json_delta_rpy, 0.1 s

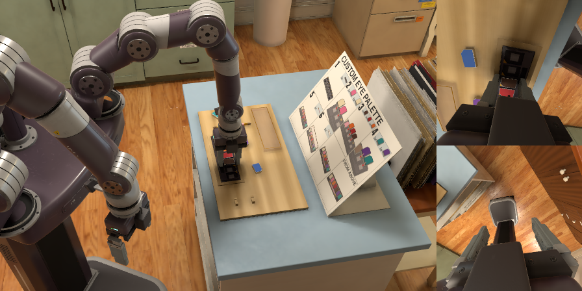R 324 -131 247, 0 0 -100, 0 -100 0, 94. L 375 344 32, -1 0 -100, -86 -51 1, 43. Base. Camera 702 -605 1153, -25 64 -73, 93 36 0

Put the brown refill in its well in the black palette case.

{"right": {"position": {"x": 0.3, "y": 0.1, "z": -0.1}}, "left": {"position": {"x": 0.4, "y": 0.5, "z": 6.7}, "rotation": {"roll": -0.1, "pitch": -0.1, "yaw": 0.2}}}
